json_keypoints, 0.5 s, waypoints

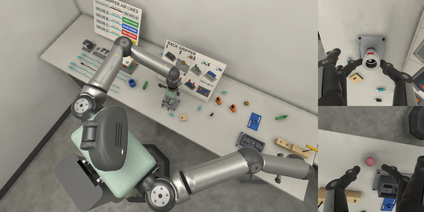R 599 -577 67, 0 0 -100, -49 87 0, 51, tips 0 -36 145, 23 102 129, 0 33 147, -23 102 129. L 509 124 75, -1 0 -100, 97 24 -1, 36, tips 0 28 145, 23 -78 145, 0 -26 146, -23 -78 145. Base. Camera 122 -214 1178, 24 30 -92, 72 -69 -4
{"right": {"points": [598.8, -576.5, 187.4, 616.5, -607.8, 67.5, 581.6, -545.5, 67.4], "thumb": [0.0, -35.7, 144.7], "index": [23.0, 102.3, 129.3], "middle": [0.0, 33.4, 146.8], "ring": [-23.0, 102.4, 129.3]}, "left": {"points": [510.4, 124.2, 195.2, 536.4, 131.3, 75.0, 482.2, 117.7, 75.5], "thumb": [0.0, 28.1, 144.6], "index": [23.0, -77.9, 144.8], "middle": [0.0, -25.6, 146.3], "ring": [-23.0, -77.9, 144.8]}, "base": [0.0, 0.0, 0.000]}

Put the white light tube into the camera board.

{"right": {"points": [598.3, -575.7, 188.1, 616.1, -607.1, 68.2, 581.1, -544.6, 68.0], "thumb": [0.0, -36.2, 145.0], "index": [23.0, 102.8, 129.2], "middle": [0.0, 34.7, 146.7], "ring": [-23.0, 102.8, 129.2]}, "left": {"points": [511.1, 122.9, 191.6, 529.3, 128.9, 71.3, 489.2, 118.9, 71.9], "thumb": [0.0, 18.3, 142.1], "index": [23.0, -78.4, 144.6], "middle": [0.0, -10.3, 141.8], "ring": [-23.0, -78.4, 144.6]}, "base": [-0.1, 0.2, 0.000]}
